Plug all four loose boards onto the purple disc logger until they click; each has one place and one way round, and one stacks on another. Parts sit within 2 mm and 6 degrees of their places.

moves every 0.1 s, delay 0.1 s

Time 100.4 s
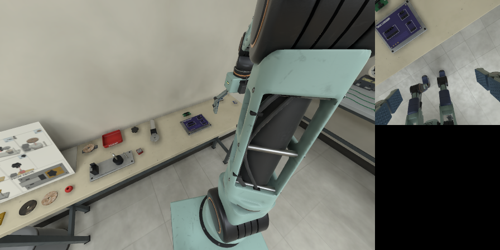C548 R552601367500600499598500518138e527502288

hold
B502498500
B509493500
B518487500
B527480500
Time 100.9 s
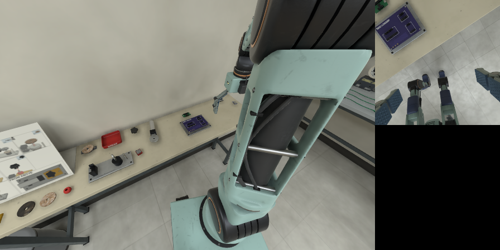C548 R552601367501600500598499518138e527502287

B533475500
B539471500
B543468500
B544467500
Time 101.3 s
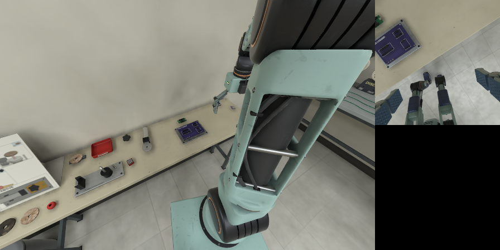C548 R552601367501600500598500518138e526502285

B544467500
B543468500
B540470500
B535474500
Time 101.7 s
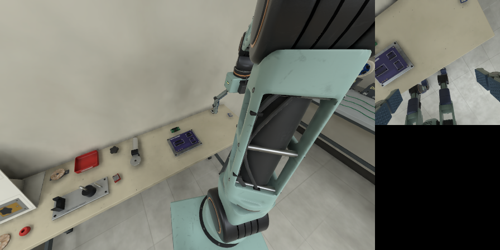C548 R552601367500600499598500518138e526502285

B528479500
B520485500
B512491500
hold
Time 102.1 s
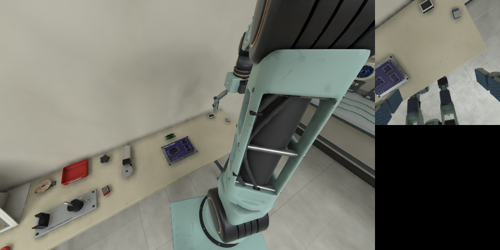C548 R552601367500600499598500518138e527502287

hold
R504508508500492500460 B500500500
R510518519500482500460
R514527529500474500460
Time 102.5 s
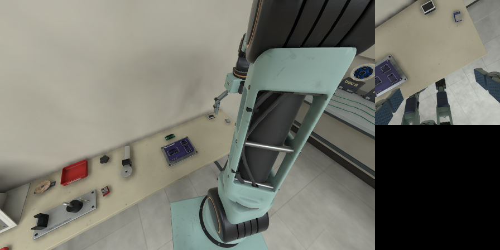C548 R554604370500600499597500526131e527503291

R517532533501467500460
R520535537501463499460
R521538540501461499460
R521539541501460500473
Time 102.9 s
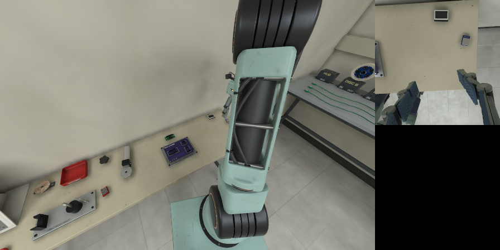C548 R561618385501600499571501570076e529510309

R520539540502460500500
R520540539502461500500
R518540537501462500500
R516539532501465500500
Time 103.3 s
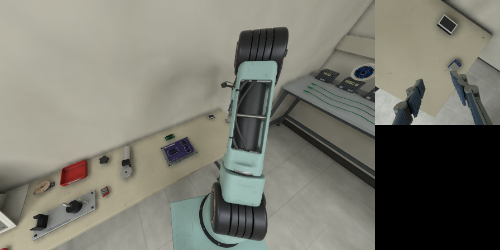C548 R570636402500600499519501598056e539525327

R512537525502469500500
R508528515502477499500
R504520507502484499500
R501510503502492500500
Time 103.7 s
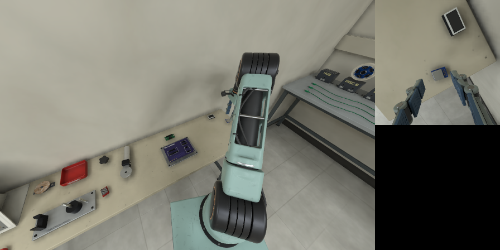C548 R575650411500600499477501597056e547539338

R500503500501498500500
R500500500
hold
R500501500
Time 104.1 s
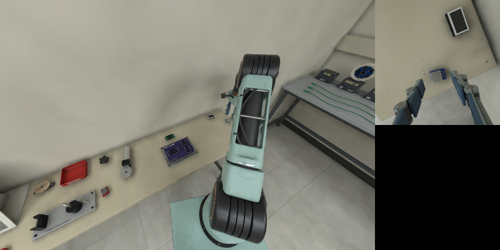C548 R575652411500600500473500596056e549540338

R500508500
R500516501
R500520501
R500518501
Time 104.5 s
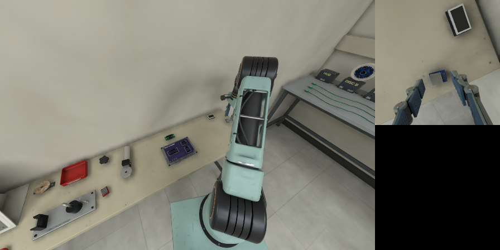C548 R575657411500600500473500596056e549542339

R500513500
R501508500
hold
R500501500
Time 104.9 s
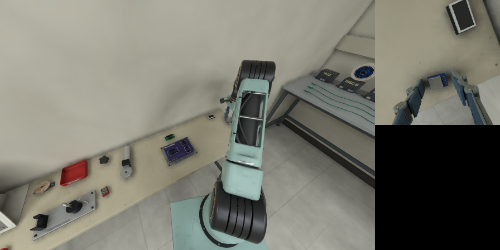C548 R575662411500600500473500596056e550545341

R499500500500500500460
R500500500500500500460
R500500500500500500460
R500500500500500500460
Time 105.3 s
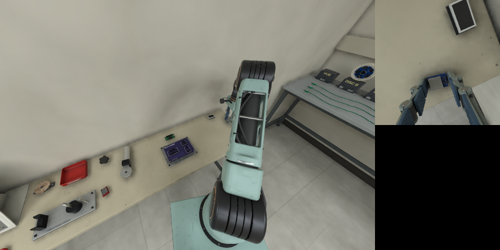C548 R575662411500600500473500596036e550545341

R500500500500500500490
R500500500500500500490
R500500500500500500490
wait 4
R500487500500501500500e495493497
R498473498500503500500
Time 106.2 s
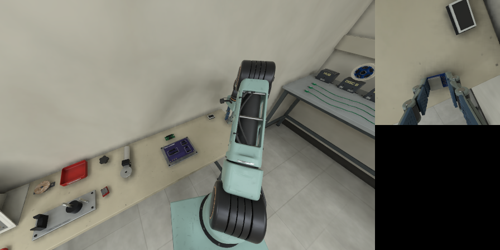C548 R575662411500600500473500596035e550545341

R490462493500509500500
R481461487500516500500
R466472479499520500500
R455486472499522500500
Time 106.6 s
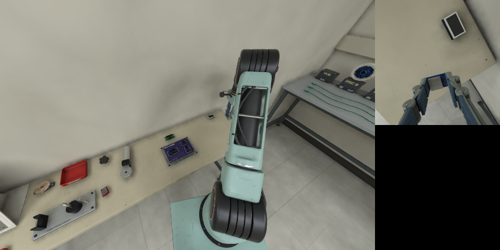C548 R571648408500600501486499599035e544535335

R450495468499522500500
R450498468499521500500
R449500468499522501500
R449501467499522501500e469483479
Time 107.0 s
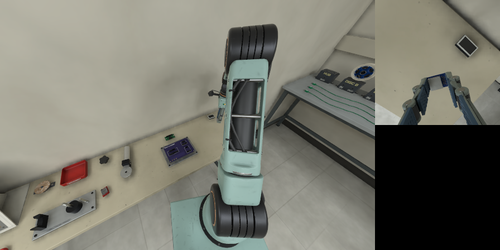C548 R550644396501600501519499598035e531522326

R450500467499522501500e469485478
R450500468499522500500
R450500468499522500500
R449500468499522501500
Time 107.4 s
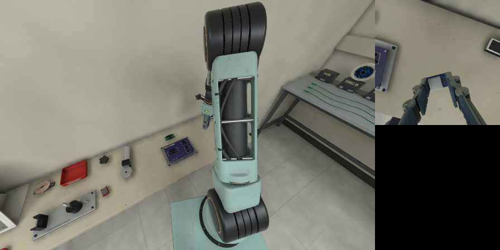C548 R528644381501600501551499586035e517515315

R449500468499522501500
R451502469499521500500
R458509472499519500500
R466515478500516501500
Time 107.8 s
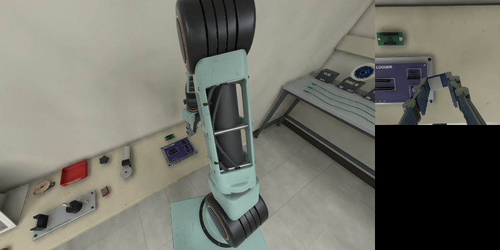C548 R505644367501600500576499564035e507511305

R479518486500513501500
R490517494499509501500
R497511498
R499504500500501500500
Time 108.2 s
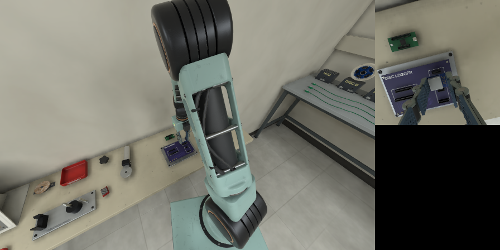C548 R495651360501600500588499548035e501513305

hold
hold
R500501502
R501502503500500501500
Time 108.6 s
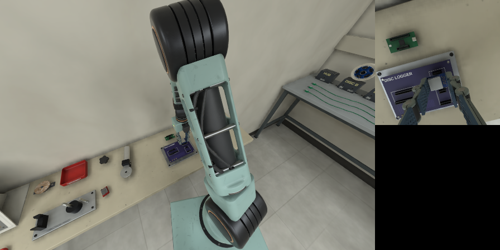C548 R495652360501600500588499547035e500514306

R500504502
R500504501
R500504500
R500504500
